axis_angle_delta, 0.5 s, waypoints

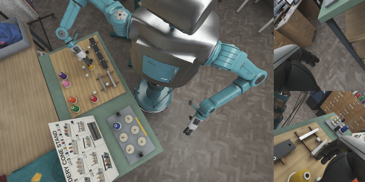R 182 -512 116, 0 0 -100, 45 90 0, 59, tips 15 10 125, 21 84 126, 4 84 126. L 294 325 -14, 0 0 -100, -100 0 0, 96, tips 15 12 123, 21 -106 124, 4 -106 125. Base. Camera 477 44 928, -27 -15 -95, -41 91 -3

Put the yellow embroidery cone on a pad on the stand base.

right position: 0.0 0.1 -5.4; gripper: 5.9; thumb: 0.0 0.0 0.0; index: 0.0 0.0 0.0; middle: 0.0 0.0 0.0
base: 0.0 0.0 0.0
